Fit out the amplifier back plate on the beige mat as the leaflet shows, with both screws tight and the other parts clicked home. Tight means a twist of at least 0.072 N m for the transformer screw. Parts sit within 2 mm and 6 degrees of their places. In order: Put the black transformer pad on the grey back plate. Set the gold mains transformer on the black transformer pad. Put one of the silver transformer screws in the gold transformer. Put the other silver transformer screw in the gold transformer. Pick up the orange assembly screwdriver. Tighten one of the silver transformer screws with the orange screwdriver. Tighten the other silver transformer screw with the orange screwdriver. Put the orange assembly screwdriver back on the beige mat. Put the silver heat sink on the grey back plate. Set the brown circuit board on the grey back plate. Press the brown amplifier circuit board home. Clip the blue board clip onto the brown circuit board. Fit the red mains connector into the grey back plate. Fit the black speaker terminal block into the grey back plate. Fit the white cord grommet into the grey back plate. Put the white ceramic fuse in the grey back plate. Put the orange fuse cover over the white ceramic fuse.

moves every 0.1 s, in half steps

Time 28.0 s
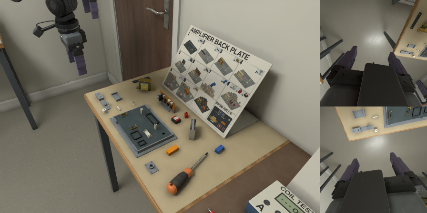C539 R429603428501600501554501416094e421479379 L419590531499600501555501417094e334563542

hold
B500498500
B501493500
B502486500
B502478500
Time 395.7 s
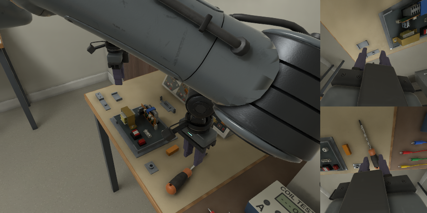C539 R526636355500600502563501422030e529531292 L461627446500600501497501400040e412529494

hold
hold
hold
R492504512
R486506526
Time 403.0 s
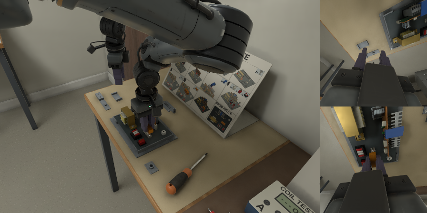C539 R492645397498600501584501554017e525539342 L461627446500600501497501400040e412529494

R497528505502498499500
R501516502
hold
R500500500
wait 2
R500502500
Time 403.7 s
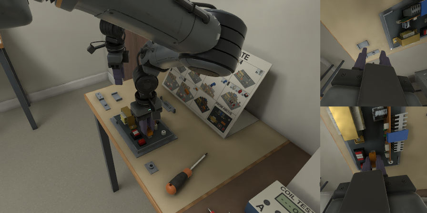C539 R492648398499600501584500555017e523541342 L461627446500600501497501400040e412529494

hold
R500504500
R500506500
R500506500
R497504500
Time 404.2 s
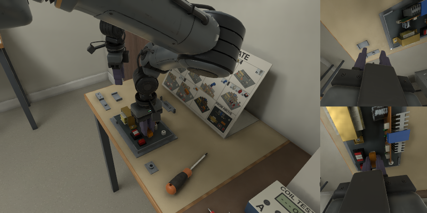C539 R492650398499600501584500555017e523542342 L461627446500600501497501400040e412529494

R499504498
R500504500
hold
R502504499
hold
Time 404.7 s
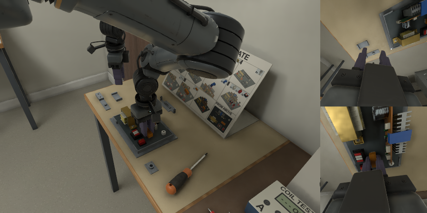C539 R492651398498600501584500555017e523542342 L461627446500600501497501400040e412529494

R499504498
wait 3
R500500500
R501500502
R503498503
hold
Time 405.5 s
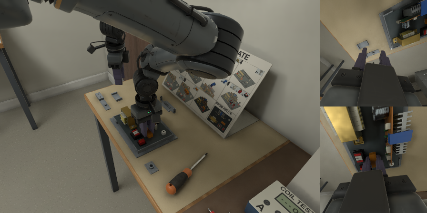C539 R492651398499600501584501555017e523543343 L461627446500600501497501400040e412529494

hold
R500502500
hold
hold
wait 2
R500502500
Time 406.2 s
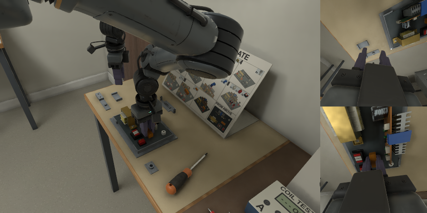C539 R492651398499600501584500555017e522543343 L461627446500600501497501400040e412529494

hold
R500502500
R500504500
hold
R500502500
hold
R500504500
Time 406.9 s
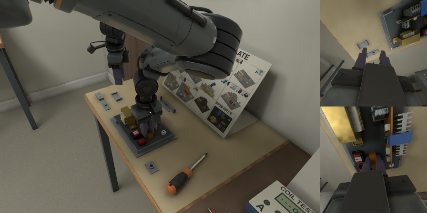C539 R492652398499600501584501555017e522543343 L461627446500600501497501400040e412529494

hold
R500500500
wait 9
R501500502
R501502502
hold
R500504500
hold
R500506500
R500508500
hold
R500510500
hold
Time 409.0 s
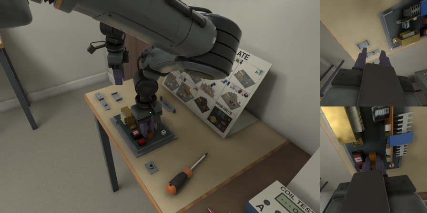C539 R492652398498600501584501555017e522543343 L461627446500600501497501400040e412529494

R500500500
hold
hold
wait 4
R502498499
hold
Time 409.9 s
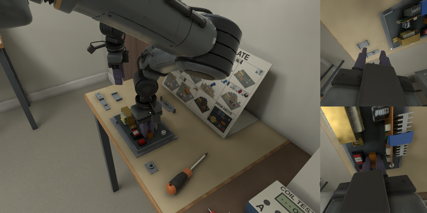C539 R492652398498600501584501555017e522543343 L461627446500600501497501400040e412529494

hold
hold
hold
hold
R502500499
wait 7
R500500500500500500515
R500500500500500500506
R500498500
hold
hold
hold
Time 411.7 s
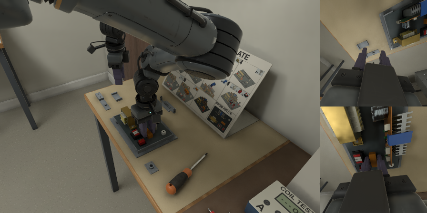C539 R492652398498600501584501555023e522543343 L461627446500600501497501400040e412529494

hold
hold
R501482502
R501462502500500500507
R502448499
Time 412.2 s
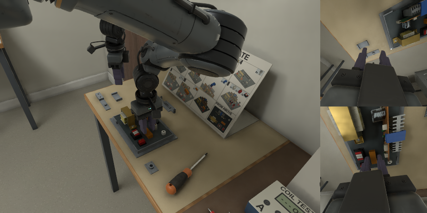C539 R492646398498600501584501555023e523541342 L461627446500600501497501400040e412529494

R501440492
R511438482
R522444473500502500510
R526460466500512500500
R522476465498522501500e520480462
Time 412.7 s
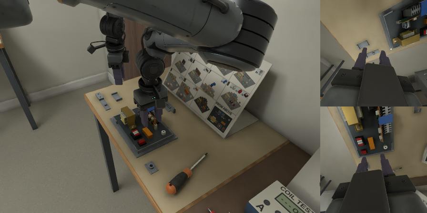C539 R496632391499600502587500549040e530534334 L461627446500600501497501400040e412529494

R523486466498526501500
R526490466500528500500
R526492466500530500500
R525492468498530501500
R525490468500530500500
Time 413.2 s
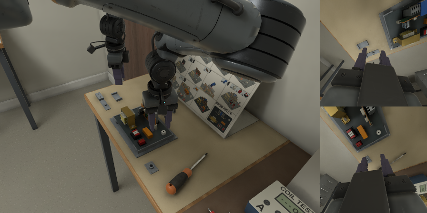C539 R504629382499600502597501523040e533531323 L461627446500600501497501400040e412529494

R525490465500530500500
R525492462500530500500
R525492465500530500500
R523492466500532500500
R523492466498530501500
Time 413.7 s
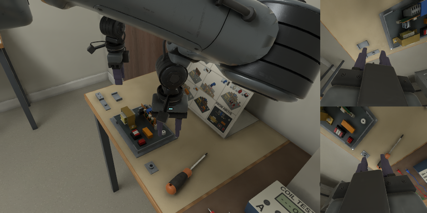C539 R509627372499600502600501496040e534529310 L461627446500600501497501400040e412529494

R528490465498530501500
R529488466500530500500e500480460
R523492472500524500500
R517496480500516500500
R508498491500510500500
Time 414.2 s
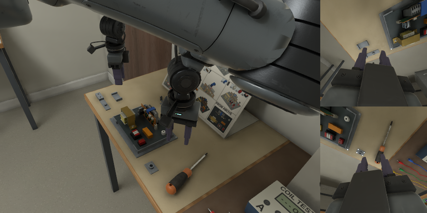C539 R516624363499600502596501472040e533525300 L461627446500600501497501400040e412529494

R503498497
hold
hold
hold
hold
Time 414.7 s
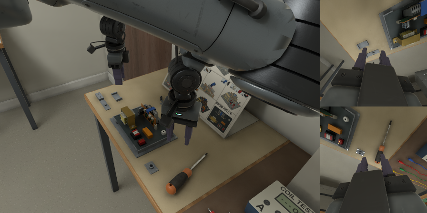C539 R516624363499600502596501471040e533525299 L461627446500600501497501400040e412529494

hold
hold
hold
hold
hold
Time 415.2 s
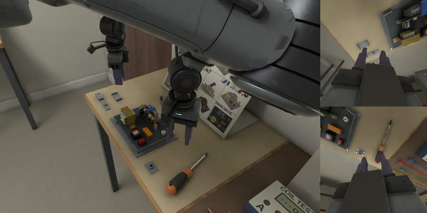C539 R516624363499600502596501471040e533525300 L461627446500600501497501400040e412529494

done
